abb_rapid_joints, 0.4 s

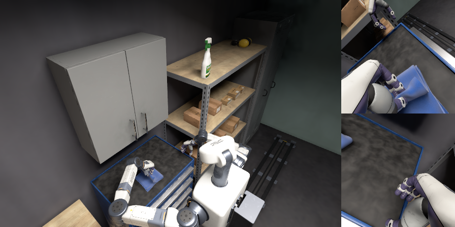R joints 8 59 -5 123 60 -74 36, 471 -300 75, -7 27 -96, 100 3 -7, 51, tips 15 14 125, 21 80 126, 4 80 126, -12 80 122, -27 82 109. L joints 80 31 -86 86 107 -60 -46, 547 29 79, 0 0 -100, 5 100 0, 2, tips 15 -29 124, 21 -46 124, 5 -47 125, -13 -47 121, -28 -49 109. Torso joints 798. Base. Camera -165 576 1252, 55 -60 -59, -75 -66 -2
T_ROB_R: MoveAbsJ [7.8,59.4,-4.9,123.0,60.0,-73.6,36.2], vmax, fine, tool0;
T_ROB_R: g_MoveTo 51.0;
T_ROB_R: Set_thumb [14.8,13.7,124.6];
T_ROB_R: Set_index [20.7,79.8,125.7];
T_ROB_R: Set_middle [4.4,79.7,125.5];
T_ROB_R: Set_ring [-12.2,80.2,121.5];
T_ROB_R: Set_little [-27.3,82.0,109.4];
T_ROB_L: MoveAbsJ [80.2,31.0,-86.5,86.0,107.3,-59.7,-45.5], vmax, fine, tool0;
T_ROB_L: g_MoveTo 2.3;
T_ROB_L: Set_thumb [15.2,-29.2,123.5];
T_ROB_L: Set_index [21.1,-46.4,124.2];
T_ROB_L: Set_middle [5.1,-46.6,124.9];
T_ROB_L: Set_ring [-12.6,-47.2,121.5];
T_ROB_L: Set_little [-27.5,-49.3,109.5];
Set_torso [798.0];
Set_base [0.0,0.0,0.0];

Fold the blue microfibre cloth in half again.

T_ROB_R: MoveAbsJ [7.4,59.3,-4.9,122.9,59.7,-73.2,36.0], vmax, fine, tool0;
T_ROB_R: g_MoveTo 51.5;
T_ROB_R: Set_thumb [14.7,13.9,124.6];
T_ROB_R: Set_index [20.5,80.5,125.2];
T_ROB_R: Set_middle [4.1,80.4,125.1];
T_ROB_R: Set_ring [-12.1,80.3,121.5];
T_ROB_R: Set_little [-27.2,82.1,109.4];
T_ROB_L: MoveAbsJ [77.9,33.2,-87.3,85.5,107.5,-58.5,-49.3], vmax, fine, tool0;
T_ROB_L: g_MoveTo 0.4;
T_ROB_L: Set_thumb [19.1,-62.3,109.4];
T_ROB_L: Set_index [18.6,-29.5,115.2];
T_ROB_L: Set_middle [5.0,-37.0,119.5];
T_ROB_L: Set_ring [-12.6,-47.4,121.1];
T_ROB_L: Set_little [-27.6,-49.3,109.5];
Set_torso [800.8];
